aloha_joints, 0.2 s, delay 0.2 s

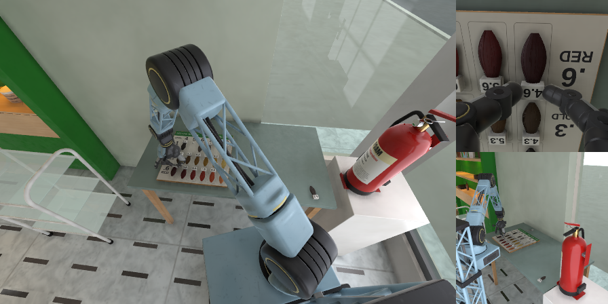R joints -29 50 1 97 -1 33 -39, 666 346 56, 0 0 -100, 36 93 0, 22, tips 0 -23 175, 30 100 175, 0 22 178, -30 95 176. Torso joints 571. Camera 14 186 916, 61 -14 -78, -23 -97 0
[-0.511, 0.878, 0.009, 1.691, -0.011, 0.573, -0.674, 0.14, 0.000, -0.023, 0.175, 0.030, 0.100, 0.175, 0.000, 0.022, 0.178, -0.030, 0.095, 0.176, 0.571]

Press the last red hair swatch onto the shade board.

[-0.507, 0.883, 0.012, 1.691, -0.014, 0.567, -0.682, 0.05, 0.000, -0.009, 0.171, 0.030, 0.100, 0.175, 0.000, 0.001, 0.169, -0.030, 0.095, 0.176, 0.571]
